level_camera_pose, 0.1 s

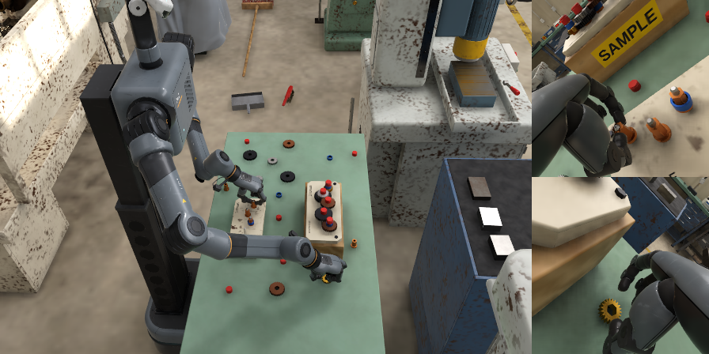R 131 1335 890, 0 100 0, 99 0 13, 24, tips 17 19 107, 26 74 109, 6 44 74, -13 40 67. L -110 1321 1212, 8 100 -2, -99 8 9, 3, tips 17 -31 108, 25 -56 109, 6 -45 64, -13 -42 57. Base. Camera 1358, -4 70 71, 100 5 0
R533834472500600500599500513024t500500500i500500500m500500500r500500500 L473830553508600498401508509003t500500500i500500500m500500500r500500500 B500500500

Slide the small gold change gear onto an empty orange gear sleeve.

R533839472500600500599500512024r500501500 L473832553508600498401508509000t502489495i499511493r500499499
